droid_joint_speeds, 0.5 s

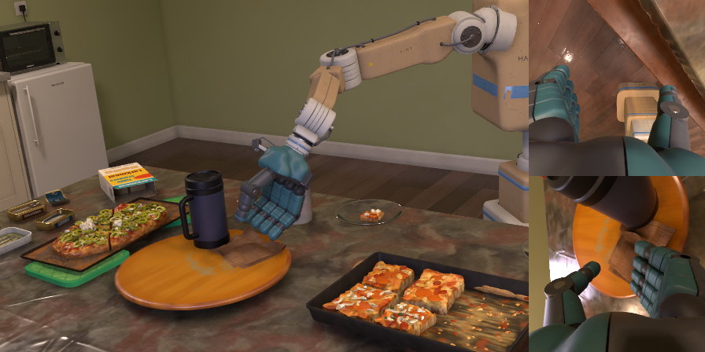R joints -3 81 72 -134 63 41, 398 -895 122, 17 -63 -76, -62 53 -58, 60, tips 0 -45 181, 43 41 184, 14 41 184, -14 41 184, -43 41 184. L joints 54 16 65 18 -116 100, 652 241 94, -2 0 -100, 0 -100 0, 156, tips 0 97 180, 43 -93 183, 14 -93 183, -14 -93 183, -43 -93 183. Torso joints 440. Camera 1952 -1021 728, -95 10 -31, 13 99 -9

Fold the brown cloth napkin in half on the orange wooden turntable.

[0.29, -0.21, -0.33, -0.23, -0.06, 0.19, 0.72, 0.000, 0.013, 0.000, 0.000, -0.014, 0.000, 0.000, -0.014, 0.000, 0.000, -0.014, 0.000, 0.000, -0.014, 0.000, 0.00, 0.00, 0.00, 0.00, 0.00, 0.00, 0.00, 0.000, 0.000, 0.000, 0.000, 0.000, 0.000, 0.000, 0.000, 0.000, 0.000, 0.000, 0.000, 0.000, 0.000, 0.000, 0.000]
